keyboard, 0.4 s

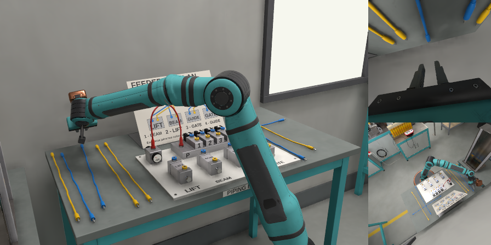R -447 528 1382, -30 58 75, -92 3 -39, 26. Camera 623, -1 35 94, 100 3 0

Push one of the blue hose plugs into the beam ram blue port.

> a1 f4 w1
